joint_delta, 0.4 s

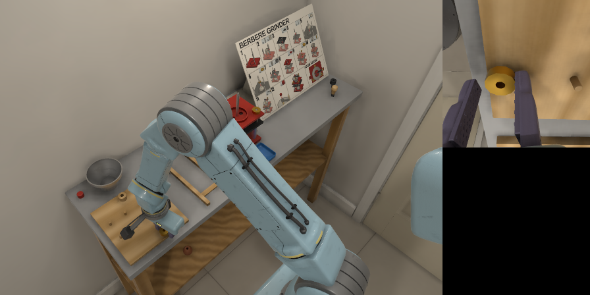R joints -15 42 0 118 -7 24 86, 493 116 830, 0 0 -100, 97 25 0, 35. Torso joints 523. Base. Camera 19 331 1705, 49 -46 -74, -69 -73 0

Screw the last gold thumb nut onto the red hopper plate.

R505501505498501504496465 B500500500
